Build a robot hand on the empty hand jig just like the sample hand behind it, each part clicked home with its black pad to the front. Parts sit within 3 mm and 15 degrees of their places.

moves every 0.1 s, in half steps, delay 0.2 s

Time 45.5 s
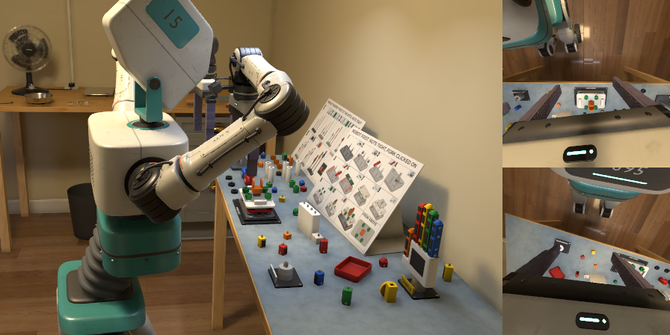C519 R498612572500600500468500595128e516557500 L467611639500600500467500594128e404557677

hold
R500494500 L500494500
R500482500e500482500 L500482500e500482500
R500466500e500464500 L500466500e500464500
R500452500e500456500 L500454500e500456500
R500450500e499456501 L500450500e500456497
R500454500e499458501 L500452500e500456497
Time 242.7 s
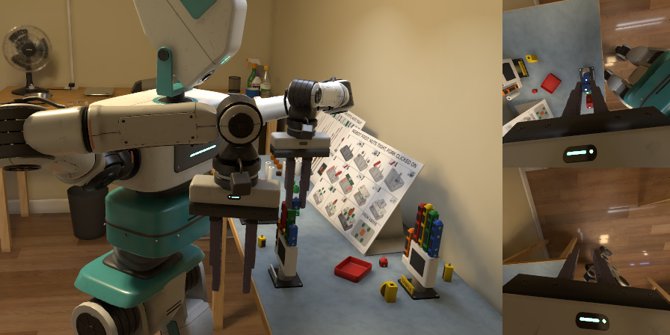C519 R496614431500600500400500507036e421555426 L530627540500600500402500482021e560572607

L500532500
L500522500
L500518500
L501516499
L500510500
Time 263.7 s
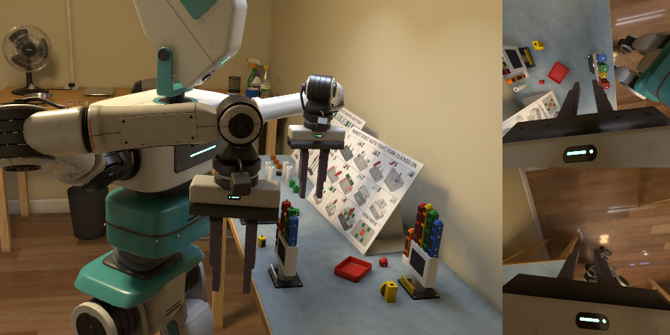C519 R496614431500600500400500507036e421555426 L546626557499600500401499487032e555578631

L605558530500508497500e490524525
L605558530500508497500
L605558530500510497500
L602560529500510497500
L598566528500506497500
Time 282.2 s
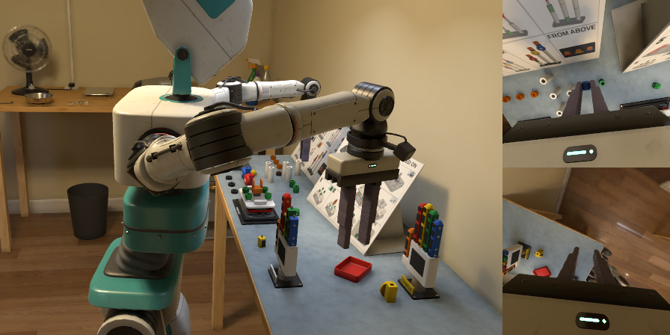C519 R551614474500600500410500456036e489555433 L554646712500600501510501400021e481586689

L482476366497536503500
L483478365497536503500
L484478363496536501500
L483476365496536501500
L483476365497536503500e535488488
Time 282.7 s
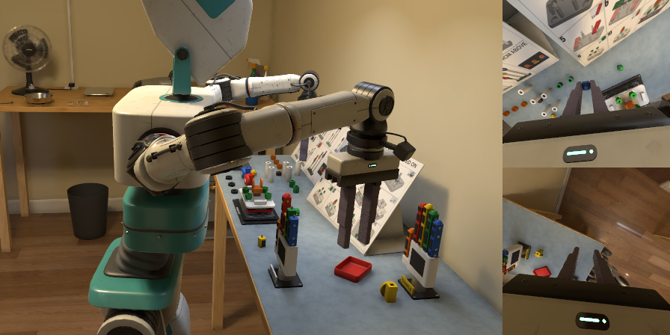C519 R551614474500600500410500456036e489555433 L549639676500600502476502403021e477586691

L483476365499536501500e545482484
L483476365499536501500e558488478
L483476365497536503500e564488472
L483476365497536503500e574488463
L484476366499536501500e579482453
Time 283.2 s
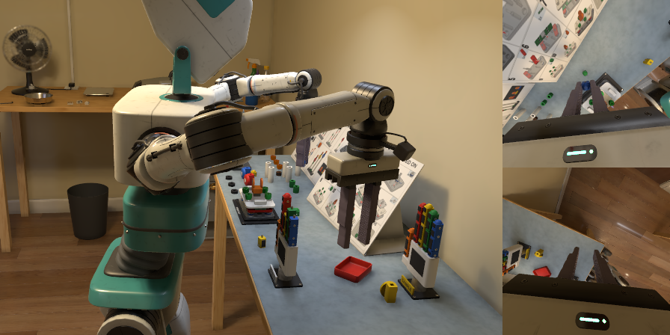C519 R551614474500600500410500456036e489555433 L544632640500600501445501416021e490582685

L483476365497538500500
L482476366497536500500e582472429
L483474367499536501500e576456420
L484474369499536501500e571456412
L483474367497536500500e566466403
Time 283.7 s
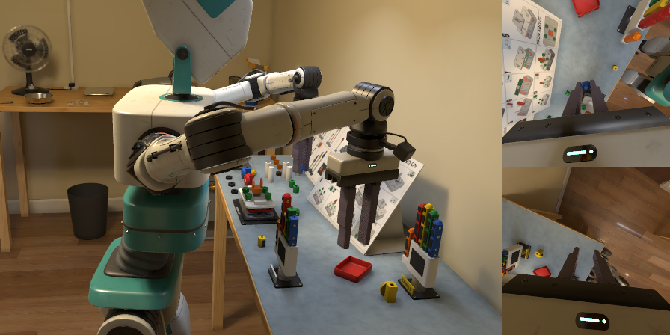C519 R551614474500600500410500456036e489555433 L539625604500600501420501440021e512575668

L483476367497536500500e559472393
L484478369497534500500
L484484366497532500500
L484492369497530500500
L486508383499520499500
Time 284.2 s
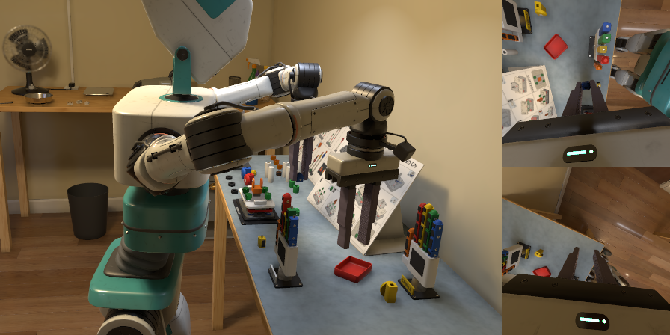C519 R551614474500600500410500456036e489555433 L534618568500600501405500469021e527567637

L488520403499510499500
L491524430
L497520455
L500510479
hold
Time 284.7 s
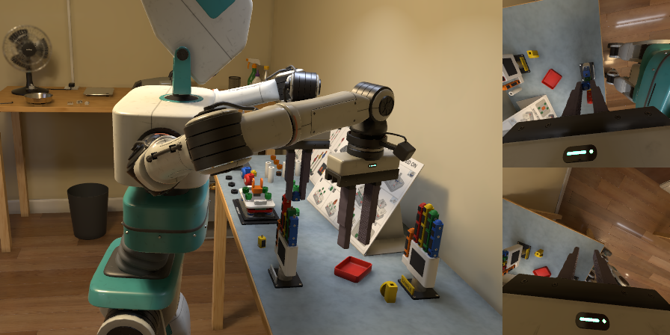C519 R551614474500600500410500456036e489555433 L530622542500600501402500482021e530567614

hold
hold
hold
hold
hold
L500518500
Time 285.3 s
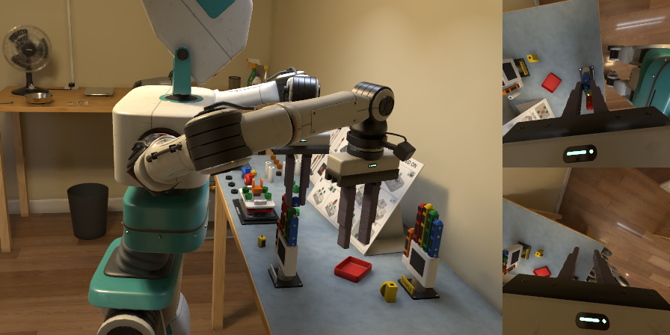C519 R551614474500600500410500456036e489555433 L530622540500600500402500482021e530567614

L500534500499500501500
L500532500
L500522500
L500518500
L500516500
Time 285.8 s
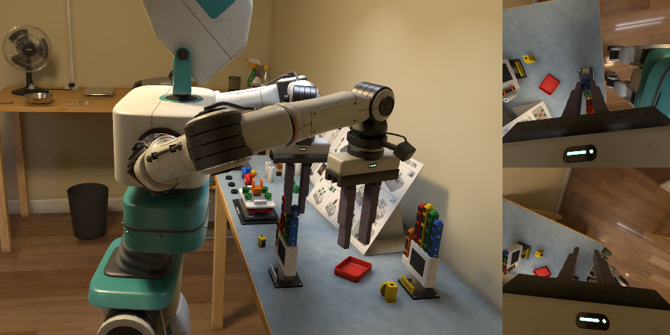C519 R551614474500600500410500456036e489555433 L530629540500600500402500482021e531570615

hold
hold
hold
L501514501
L501520501
L500520500
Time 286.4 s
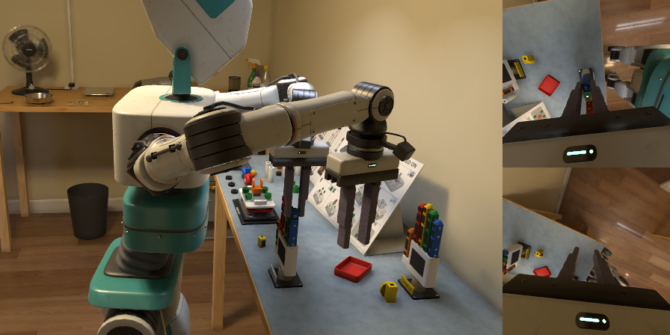C519 R551614474500600500410500456036e489555433 L530630540500600499402500482021e531571615

hold
hold
L501508501
L500500503501502501500
L500498500
L500498500
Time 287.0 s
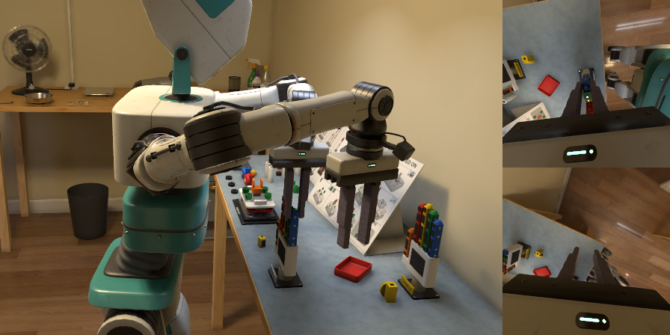C519 R551614474500600500410500456036e489555433 L530630540500600499402500482021e531571615

hold
hold
L500506500
L500514500
L500516500
hold
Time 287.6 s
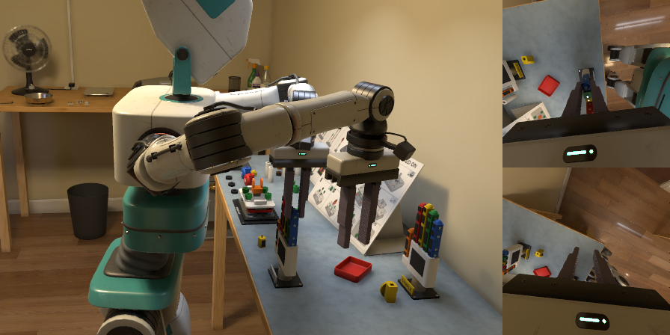C519 R551613474500600500410500456036e489555433 L530630540500600499402500483021e531571615

L500510500
L499504501501500501515
L500502500
L500502500
hold
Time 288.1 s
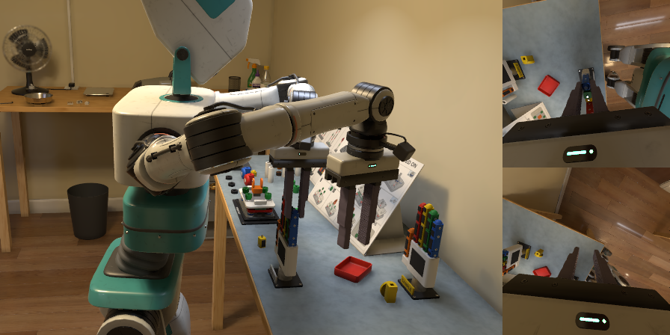C519 R551614474500600500410500456036e489555433 L530630540500600500402500482021e531571615

hold
hold
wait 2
L498476504500496500500
L496454514500486500500
L490452536500460500500
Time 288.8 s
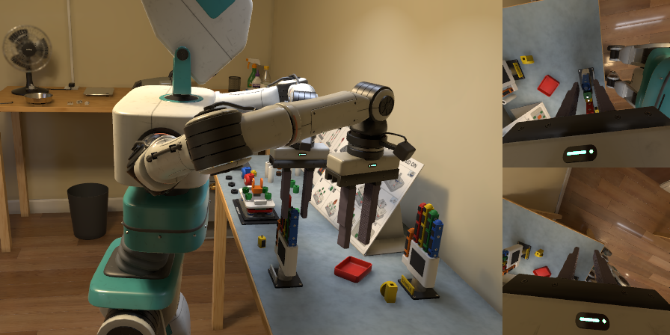C519 R551614474500600500410500456036e489555433 L530629540499600500402499481036e531570615

L481464560500434500500
L478480577500416500500
L476494584500408500500
L473502586501404501500e473478586
L473508586501404501500
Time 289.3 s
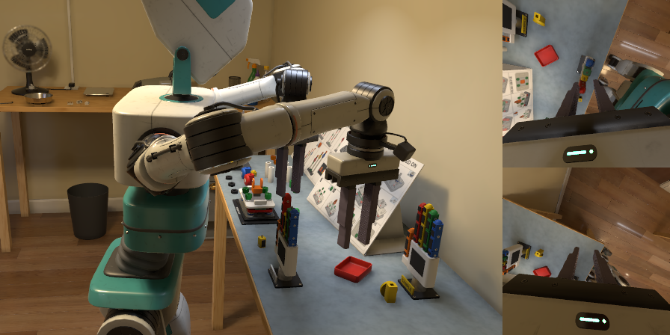C519 R551614474500600500410500456036e489555433 L525620557500600499431500427036e528564632

L474532582501408501500
L476562578501414501500
L478588568501424501500
L481604560501434501500
L483608556501444501500
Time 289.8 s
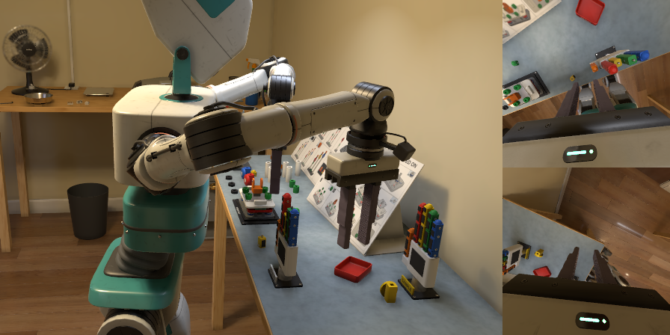C519 R551614474500600500410500456036e489555433 L519633578500600499508499400036e519565654

L482606554500454500500
L485598543500472500500e483548534
L491586529500488500500e489540523
L498564515
L498542507
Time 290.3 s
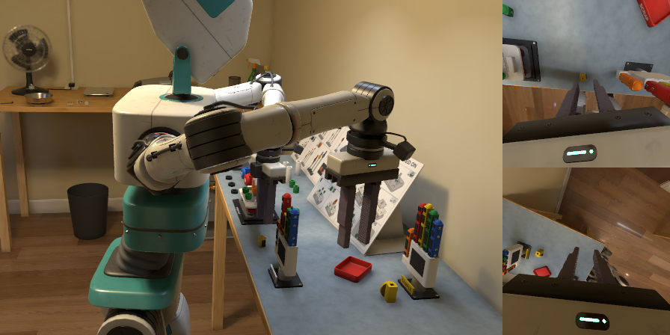C519 R551613474500600500410500456036e489555433 L515661591500600499542499409036e515579665

L499522501
L500506500
hold
hold
hold
hold
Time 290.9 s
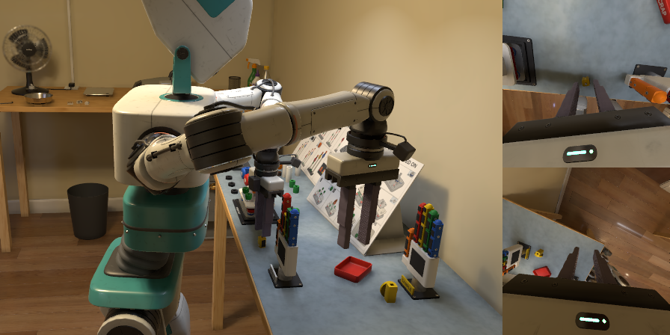C519 R551614474500600500410500456036e489555433 L514667592500600499542499409036e515582666

hold
L500512500
L500524500503500500500
L500528500
L500528500500500500500
L500528500
L500524500
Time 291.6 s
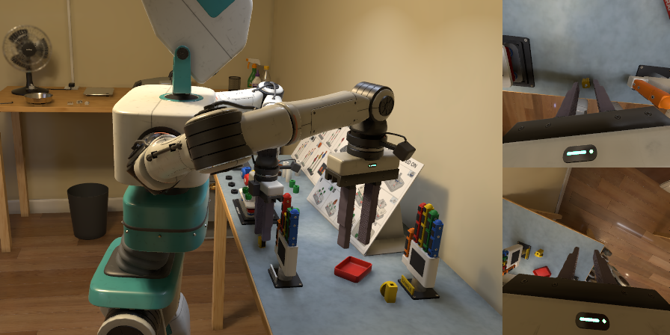C519 R551614474500600500410500456036e489555433 L514671592500600501542501409036e516586664

L500514500
L500504500
hold
L500500500500500500464
L500500500
hold
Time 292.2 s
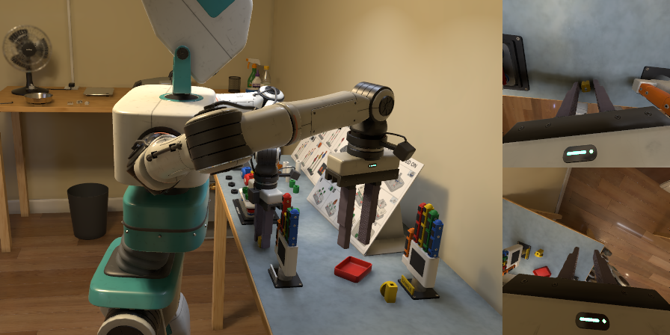C519 R551614474500600500410500456036e489555433 L514676592500600500542500409036e516588664

hold
hold
hold
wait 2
L500474500
L500444500
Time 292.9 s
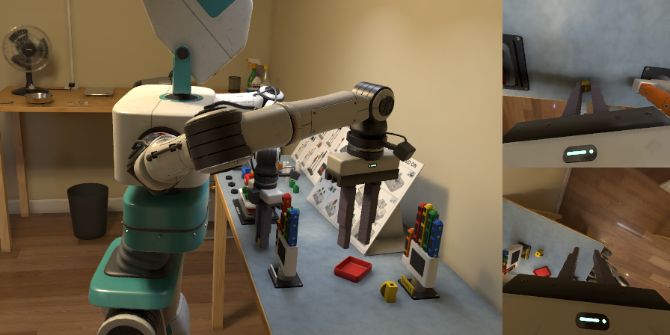C519 R551614474500600500410500456036e489555433 L514676592500600500542500409021e516588664

L501416499e493448504
L502398496500506500500e492438500
L507388478500532500500e501436486
L515386460501560501500e515438465
L521390443501582501500
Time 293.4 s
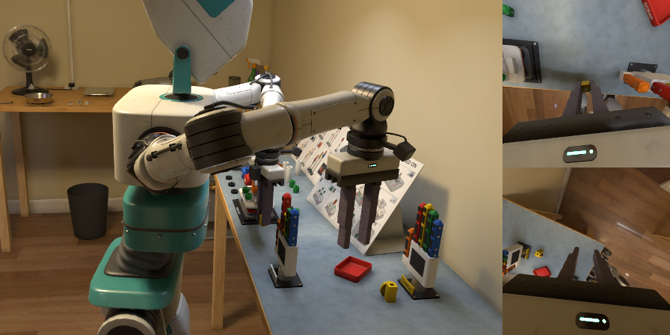C519 R551614474500600500410500456036e489555433 L515652590501600500532499405021e515574664

L523396430501596501500
L525400426500602500500
L525406426499604501500
L524426428499604501500
L525452429500602500500
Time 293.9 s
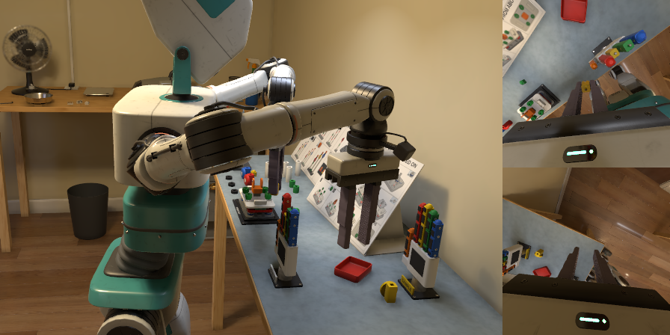C519 R551614474500600500410500456036e489555433 L521624572500600500448500415021e522563647

L525478432500592500500
L523496436499578499500
L518504449499554499500
L513504461499532499500
L507502478500516500500
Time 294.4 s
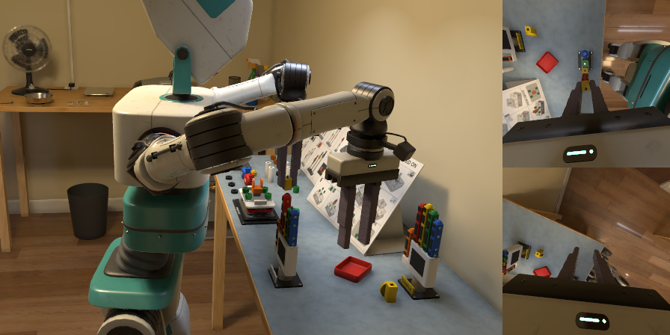C519 R551614474500600500410500456036e489555433 L527618555500600500403500475021e528564629

hold
hold
hold
hold
hold
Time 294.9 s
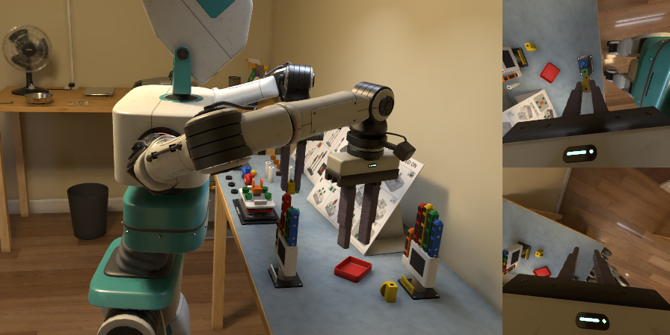C519 R551614474500600500410500456036e489555433 L528618552500600500402500482021e529565626

hold
L500520500497498500500e500504506
L501540499
L500548500
L500544500
L500534500
L500522500
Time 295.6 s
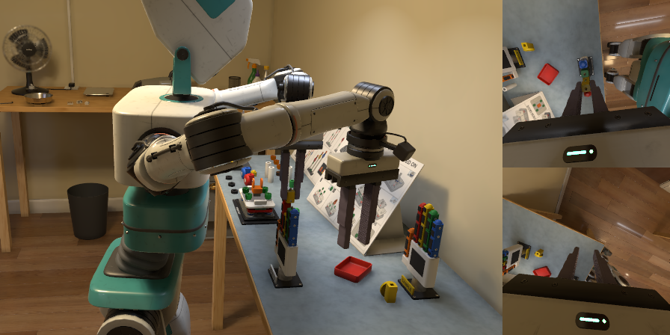C519 R551614474500600500410500456036e489555433 L528626552500600499402500482021e530569627

L500518500
L500516500
L500510500
hold
hold
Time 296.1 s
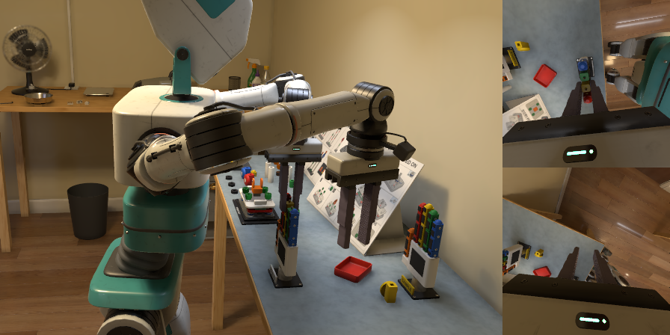C519 R551614474500600500410500456036e489555433 L528631552500600499402500481021e530571627

L500512500
L500516500
L500518500
hold
L500518500
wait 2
L501508499
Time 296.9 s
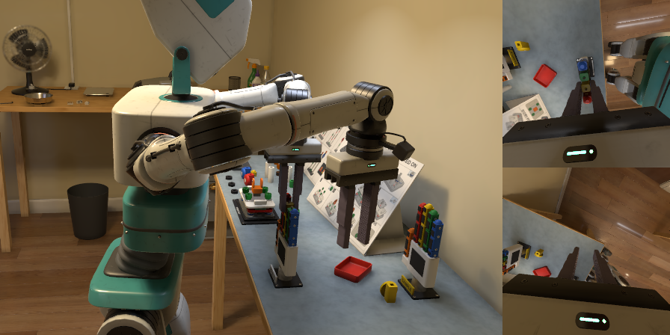C519 R551614474500600500410500456036e489555433 L528632552501600499402500481021e530571627

L500498500
L500496500
hold
hold
L501496499
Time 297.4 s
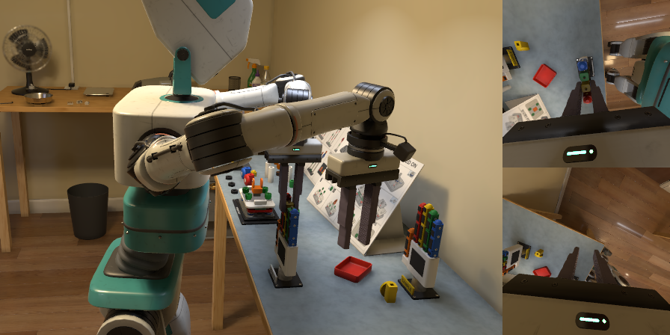C519 R551614474500600500410500456036e489555433 L528632552500600499402500481021e530571627

hold
hold
L501498499500500500516
L501500499
hold
hold
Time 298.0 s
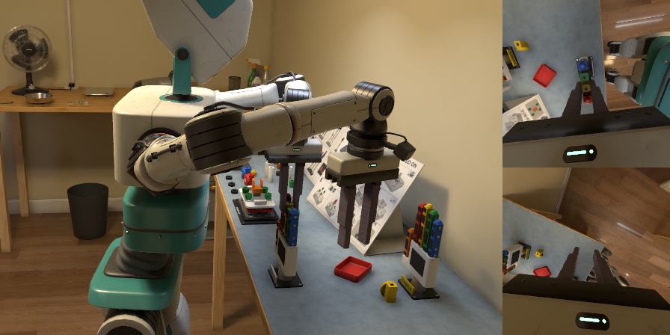C519 R551614474500600500410500456036e489555433 L528632552499600500402499482021e530571627

L499502501
hold
hold
hold
L500500500
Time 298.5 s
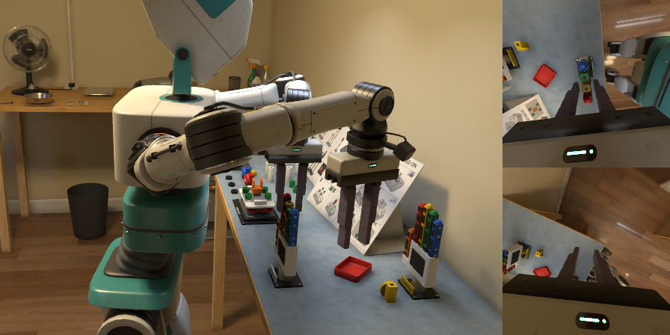C519 R551614474500600500410500456036e489555433 L528632552500600500402500481037e530571627

L500496500
L500474500
L500450503
L503432519500502500500
L506432543500504500500
L513472580500506500500
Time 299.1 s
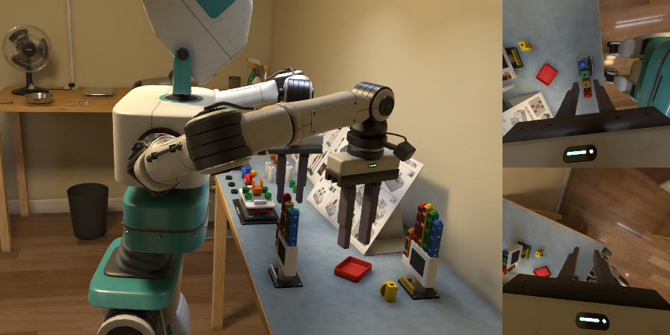C519 R551614474500600500410500456036e489555433 L528622554500600499402500482037e529567628

L518516610500508500500
L519542623500510500500
L518548621501510501500
L518550618503510500500
L518550618503508500500e436534596
